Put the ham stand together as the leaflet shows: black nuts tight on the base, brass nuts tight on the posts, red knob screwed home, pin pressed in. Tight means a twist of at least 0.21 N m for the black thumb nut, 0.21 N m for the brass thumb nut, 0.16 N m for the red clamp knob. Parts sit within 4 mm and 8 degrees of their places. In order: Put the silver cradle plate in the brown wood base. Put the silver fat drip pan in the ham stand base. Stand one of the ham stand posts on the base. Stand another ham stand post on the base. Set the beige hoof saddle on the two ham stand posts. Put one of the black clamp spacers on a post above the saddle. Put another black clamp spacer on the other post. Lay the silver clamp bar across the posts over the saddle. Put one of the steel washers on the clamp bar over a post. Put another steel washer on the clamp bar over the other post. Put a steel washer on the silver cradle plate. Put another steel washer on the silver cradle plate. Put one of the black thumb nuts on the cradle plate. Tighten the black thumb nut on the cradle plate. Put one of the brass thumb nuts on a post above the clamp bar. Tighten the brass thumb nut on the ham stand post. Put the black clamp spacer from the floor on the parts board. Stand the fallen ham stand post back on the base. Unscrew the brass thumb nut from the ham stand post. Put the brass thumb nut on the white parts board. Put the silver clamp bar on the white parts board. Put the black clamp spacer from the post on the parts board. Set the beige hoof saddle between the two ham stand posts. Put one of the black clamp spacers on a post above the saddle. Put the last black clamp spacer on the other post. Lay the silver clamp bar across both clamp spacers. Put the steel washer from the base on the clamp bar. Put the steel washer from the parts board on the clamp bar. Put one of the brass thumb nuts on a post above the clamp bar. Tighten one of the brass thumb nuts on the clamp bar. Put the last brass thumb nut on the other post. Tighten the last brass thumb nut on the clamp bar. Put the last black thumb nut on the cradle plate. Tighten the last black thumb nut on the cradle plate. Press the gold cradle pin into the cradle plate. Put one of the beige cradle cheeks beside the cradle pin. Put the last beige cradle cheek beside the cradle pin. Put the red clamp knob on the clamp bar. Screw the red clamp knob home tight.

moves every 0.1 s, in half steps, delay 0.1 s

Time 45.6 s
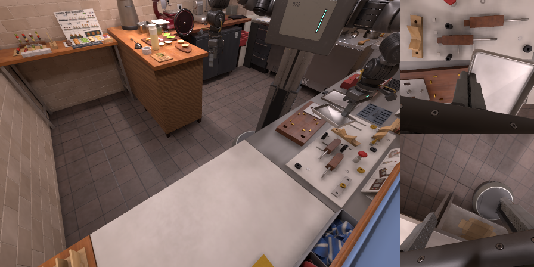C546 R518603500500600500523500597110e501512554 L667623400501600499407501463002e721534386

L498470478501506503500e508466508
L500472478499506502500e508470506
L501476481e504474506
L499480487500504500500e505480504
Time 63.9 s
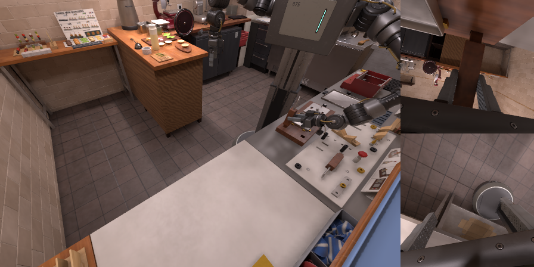C546 R518603500500600500523500597110e501512554 L628655435442543569423500436031e715577392

L504502506
L502502501
L501502498501500498500
L501504498501498498500
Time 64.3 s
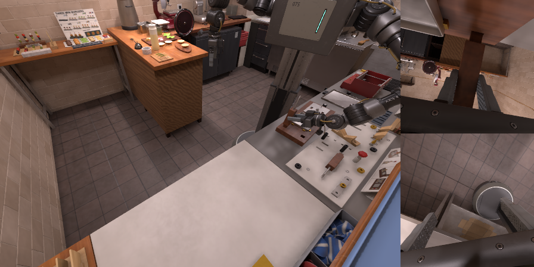C546 R518603500500600500523500597110e501512554 L629655435441542569423499436031e716578392

L500504500
L500504500
hold
L501502498500498500500
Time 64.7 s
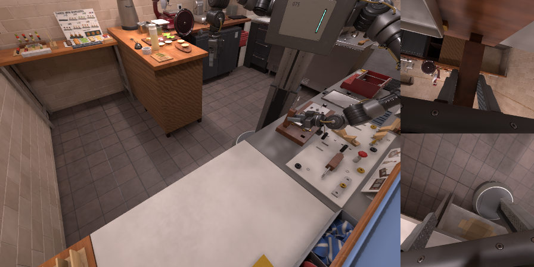C546 R518603500500600500523500597110e501512554 L628656435441543569424500435031e716578392

L500504500499498502500
L500504500
L500504500
L500502500499500502500
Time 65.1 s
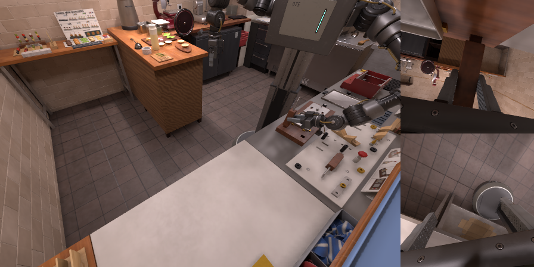C546 R518603500500600500523500597110e501512554 L628656435440542568425499434031e716579393

L500504500
L500504500
L500504500
L498504499497500501500
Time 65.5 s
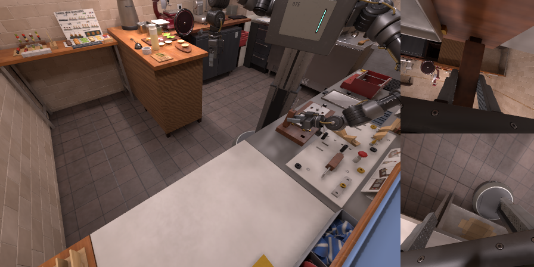C546 R518603500500600500523500597110e501512554 L628657435440542568425499434031e716579393

hold
L499504497
L499504497
L501504498
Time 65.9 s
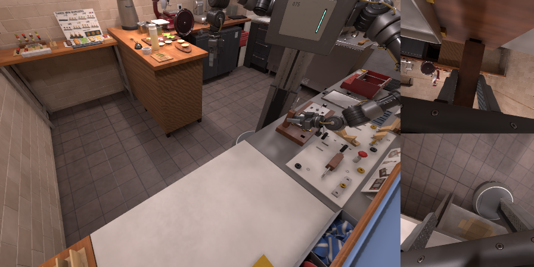C546 R518603500500600500523500597110e501512554 L628658435440543568424498435031e716580393

L500504500
L500502500500500500500
L500504500
hold
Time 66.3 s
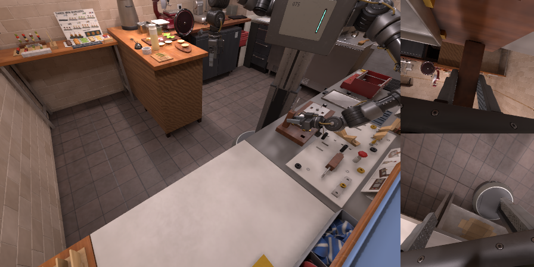C546 R518603500500600500523500597110e501512554 L629659435440543568424498435031e715580393

L500504500
L500504500
L500504500
L500506500500502500500
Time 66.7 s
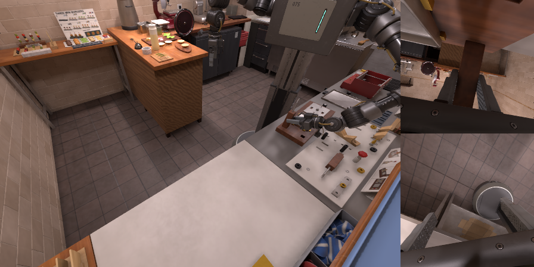C546 R518603500500600500523500597110e501512554 L628659435440542568424498435031e715581393

hold
hold
hold
L502504501
L503504499500500500500
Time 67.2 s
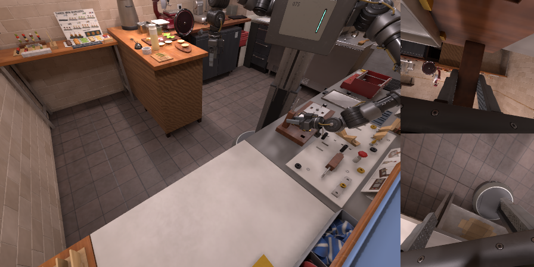C546 R518603500500600500523500597110e501512554 L628659435441542569424499435031e714581393

L503502499501500498500
hold
L500500500500500500500
hold
hold
